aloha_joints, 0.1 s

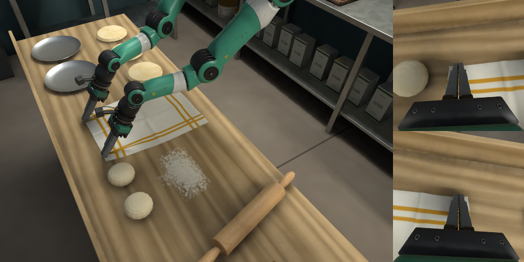R joints -13 39 46 -8 -51 -166, 578 -91 16, 58 3 -81, 5 -100 0, 2. L joints -12 37 50 -8 -52 -166, 576 109 16, 58 0 -81, -1 -100 -1, 2. Torso joints 345. Base. Camera 665 839 825, -36 -59 -72, -85 53 0
[-0.204, 0.650, 0.869, -0.144, -0.916, -2.901, 0.02, -0.230, 0.682, 0.808, -0.139, -0.885, -2.905, 0.02, 0.345, 0.000, 0.000, 0.000]

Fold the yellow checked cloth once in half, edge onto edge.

[-0.205, 0.645, 0.867, -0.140, -0.917, -2.902, 0.01, -0.231, 0.676, 0.811, -0.136, -0.887, -2.906, 0.03, 0.344, 0.000, 0.000, 0.000]
